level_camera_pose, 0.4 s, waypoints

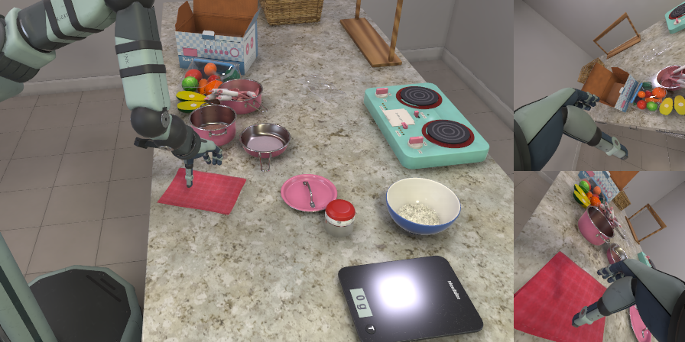R -150 684 855, 0 100 2, 46 -2 89, 78, tips 13 -7 104, 18 82 106, 3 86 105, -10 86 102. L -364 296 1271, 0 100 0, -61 0 -79, 81, tips 13 10 103, 18 -89 104, 3 -89 105, -11 -90 102. Camera 741, -2 63 78, 100 3 0
R462671464500600502546498589078t500500500i500500500m500500500r500500500 L409574568500600500439500421081t500500500i500500500m500500500r500500500

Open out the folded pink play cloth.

R463683463500600502546498589078i500503499
